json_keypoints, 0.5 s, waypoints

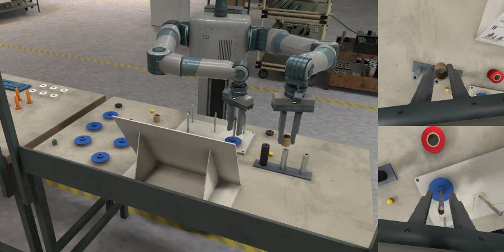R 552 144 79, 0 -1 -100, -62 -78 0, 40. L 759 330 180, 0 0 -100, 15 -99 0, 31. Base. Camera 1822 189 787, -86 -16 -48, -20 98 2
{"right": {"points": [551.6, 144.2, 198.9, 570.7, 167.2, 78.8, 533.3, 119.9, 79.0]}, "left": {"points": [759.4, 329.9, 299.6, 763.2, 305.0, 179.6, 755.7, 355.4, 179.7]}, "base": [0.0, 0.0, 0.000]}

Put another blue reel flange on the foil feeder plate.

{"right": {"points": [552.1, 106.3, 291.1, 570.6, 129.6, 171.0, 533.4, 82.1, 171.2]}, "left": {"points": [759.5, 329.7, 299.7, 762.7, 308.2, 179.6, 756.2, 352.0, 179.7]}, "base": [0.1, -0.1, 0.000]}
